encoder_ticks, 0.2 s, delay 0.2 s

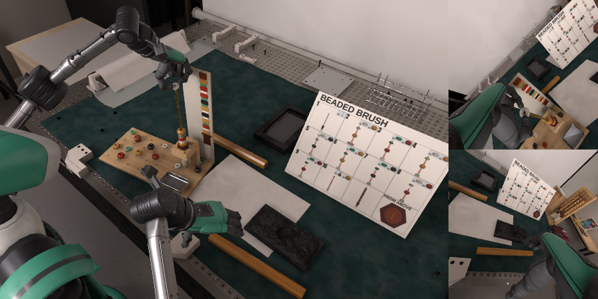R joints 96 92 -43 141 -95 101 -114, 382 -312 1033, 0 0 -100, 92 -38 0, 96, tips 15 -12 123, 21 106 124, 4 106 125, -13 107 122, -28 104 102. L joints 125 13 -66 65 73 -101 43, 594 12 1167, -6 0 -100, -99 12 6, 8, tips 18 -30 107, 18 -61 107, 7 -45 65, -10 -42 57, -21 -41 52. Torso joints 157. Base. Camera 116 -598 1706, 52 47 -72, 66 -75 -1
3142,3096,1553,3649,967,3203,756,96,15,-12,123,21,106,124,4,106,125,-13,107,122,-28,104,102,3473,2191,1295,2792,2878,900,2535,8,18,-30,107,18,-61,107,7,-45,65,-10,-42,57,-21,-41,52,157,0,0,2048

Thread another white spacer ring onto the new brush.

3142,3096,1553,3649,967,3202,756,96,15,-12,123,21,106,124,4,106,125,-13,107,122,-28,104,102,3463,2200,1296,2811,2876,902,2543,0,18,-33,105,19,-57,105,7,-45,65,-11,-42,57,-21,-41,52,157,0,0,2048
